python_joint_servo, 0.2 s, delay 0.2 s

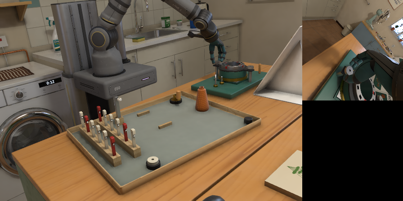R joints -32 30 11 100 40 32 -80, 370 378 961, 1 -2 -100, 3 100 -2, 34, tips 12 16 104, 17 63 105, 3 63 105. Torso joints 589. Base. Camera 1102 -630 1264, -72 59 -36, 66 75 -9
arm.servo_j([-0.556, 0.526, 0.191, 1.737, 0.707, 0.556, -1.389])
arm.gripper.move(0.034)
arm.move_thumb(0.012, 0.016, 0.104)
arm.move_index(0.017, 0.063, 0.105)
arm.move_middle(0.003, 0.063, 0.105)
torso.move(0.589)
base.move(0.000, 0.000, 0.000)

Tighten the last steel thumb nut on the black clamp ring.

arm.servo_j([-0.508, 0.926, 0.309, 1.092, 0.383, 1.339, -1.940])
arm.gripper.move(0.030)
arm.move_thumb(0.012, 0.019, 0.104)
arm.move_index(0.017, 0.060, 0.105)
arm.move_middle(0.003, 0.058, 0.105)
